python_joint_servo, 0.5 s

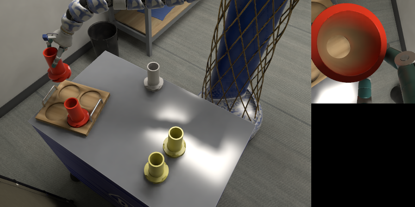R joints 57 18 20 8 27 -19 83, 171 -1110 274, 6 -61 -79, -99 -10 0, 46, tips 0 -66 148, 10 10 147, -10 10 147. Torso joints 869. Camera 1090 -746 1115, -57 7 -82, 13 99 -1
arm.servo_j([0.996, 0.309, 0.354, 0.147, 0.479, -0.325, 1.452])
arm.gripper.move(0.046)
arm.move_thumb(0.000, -0.066, 0.148)
arm.move_index(0.010, 0.010, 0.147)
arm.move_middle(-0.010, 0.010, 0.147)
torso.move(0.869)

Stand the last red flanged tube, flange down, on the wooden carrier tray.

arm.servo_j([1.002, 0.311, 0.349, 0.142, 0.476, -0.319, 1.444])
arm.gripper.move(0.032)
arm.move_thumb(0.000, -0.052, 0.150)
arm.move_index(0.002, 0.000, 0.141)
arm.move_middle(-0.003, 0.000, 0.142)
torso.move(0.811)
